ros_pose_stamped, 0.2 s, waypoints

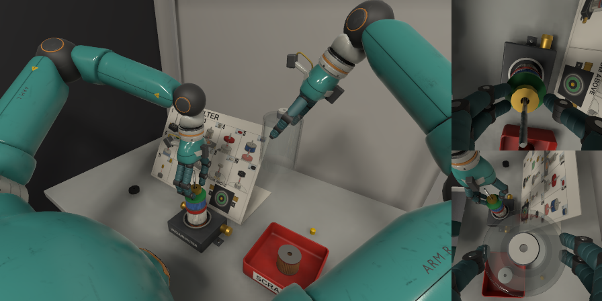R 518 -122 337, 3 50 -86, 100 -5 1, 82, tips 0 -53 145, 12 47 147, -12 46 147. L 414 64 156, -1 0 -100, 100 -1 -1, 39, tips 0 29 145, 12 -27 146, -12 -27 146. Base. Camera 0 -261 563, 76 43 -50, 49 -87 0
right_pose: {position: {x: 0.5180, y: -0.1222, z: 0.3367}, orientation: {x: -0.700, y: -0.666, z: -0.191, w: 0.177}}
right_gripper: {position: 0.0821}
right_thumb: {thumb_x: 0.0000, thumb_y: -0.0528, thumb_z: 0.1454}
right_index: {index_x: 0.0115, index_y: 0.0466, index_z: 0.1465}
right_middle: {middle_x: -0.0115, middle_y: 0.0462, middle_z: 0.1466}
left_pose: {position: {x: 0.4141, y: 0.0639, z: 0.1562}, orientation: {x: -0.711, y: -0.703, z: 0.004, w: 0.002}}
left_gripper: {position: 0.0391}
left_thumb: {thumb_x: 0.0000, thumb_y: 0.0290, thumb_z: 0.1451}
left_index: {index_x: 0.0115, index_y: -0.0273, index_z: 0.1463}
left_middle: {middle_x: -0.0115, middle_y: -0.0270, middle_z: 0.1464}
base: {forward: 0.0000, left: 0.0000, turn_left: 0.000}

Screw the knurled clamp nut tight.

right_pose: {position: {x: 0.5177, y: -0.1221, z: 0.3370}, orientation: {x: -0.699, y: -0.666, z: -0.191, w: 0.177}}
right_gripper: {position: 0.0672}
right_thumb: {thumb_x: 0.0000, thumb_y: -0.0331, thumb_z: 0.1448}
right_index: {index_x: 0.0115, index_y: 0.0321, index_z: 0.1455}
right_middle: {middle_x: -0.0115, middle_y: 0.0307, middle_z: 0.1456}
left_pose: {position: {x: 0.4141, y: 0.0640, z: 0.1572}, orientation: {x: -0.513, y: -0.859, z: 0.001, w: 0.003}}
left_gripper: {position: 0.0395}
left_thumb: {thumb_x: 0.0000, thumb_y: 0.0291, thumb_z: 0.1447}
left_index: {index_x: 0.0115, index_y: -0.0274, index_z: 0.1462}
left_middle: {middle_x: -0.0115, middle_y: -0.0267, middle_z: 0.1464}
